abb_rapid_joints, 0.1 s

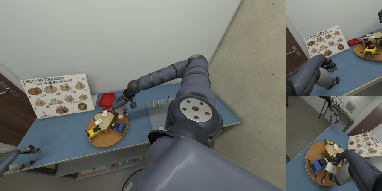R joints 86 83 -108 127 75 -36 2, 409 -265 147, -1 1 -100, 71 70 0, 25, tips 15 27 124, 24 66 125, 6 67 125, -10 42 56, -22 42 51. L joints 36 31 -31 73 90 -56 -39, 613 144 100, -1 -47 -88, -68 65 -34, 20, tips 15 -30 124, 21 -64 126, 4 -64 125, -12 -65 122, -27 -67 110. Torso joints 800. Base. Head -55 46. Camera 97 -66 663, 40 -58 -72, -82 -57 0
T_ROB_R: MoveAbsJ [85.7,83.0,-108.2,127.0,74.7,-35.5,2.3], vmax, fine, tool0;
T_ROB_R: g_MoveTo 24.9;
T_ROB_R: Set_thumb [14.6,26.8,124.2];
T_ROB_R: Set_index [24.2,66.5,125.1];
T_ROB_R: Set_middle [6.4,67.0,124.9];
T_ROB_R: Set_ring [-9.8,42.3,56.0];
T_ROB_R: Set_little [-21.9,41.9,50.9];
T_ROB_L: MoveAbsJ [35.6,30.7,-30.9,73.3,90.1,-55.9,-38.7], vmax, fine, tool0;
T_ROB_L: g_MoveTo 19.8;
T_ROB_L: Set_thumb [15.1,-29.6,124.4];
T_ROB_L: Set_index [21.0,-64.4,125.6];
T_ROB_L: Set_middle [4.1,-64.4,125.0];
T_ROB_L: Set_ring [-12.5,-64.7,121.7];
T_ROB_L: Set_little [-27.5,-66.8,109.6];
Set_torso [799.8];
Set_base [0.0,0.0,0.0];
Set_head [-55.5,45.7];

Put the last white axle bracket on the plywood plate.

T_ROB_R: MoveAbsJ [86.2,83.1,-108.9,127.1,74.5,-35.3,2.6], vmax, fine, tool0;
T_ROB_R: g_MoveTo 10.4;
T_ROB_R: Set_thumb [17.0,43.7,120.2];
T_ROB_R: Set_index [22.9,57.8,122.3];
T_ROB_R: Set_middle [5.5,59.9,122.7];
T_ROB_R: Set_ring [-9.9,42.5,55.9];
T_ROB_R: Set_little [-21.2,41.1,51.5];
T_ROB_L: MoveAbsJ [35.6,30.7,-30.9,73.2,90.1,-55.9,-38.7], vmax, fine, tool0;
T_ROB_L: g_MoveTo 19.4;
T_ROB_L: Set_thumb [15.1,-29.7,124.4];
T_ROB_L: Set_index [20.9,-64.1,125.6];
T_ROB_L: Set_middle [4.1,-64.0,125.2];
T_ROB_L: Set_ring [-12.5,-65.3,121.7];
T_ROB_L: Set_little [-27.4,-67.5,109.5];
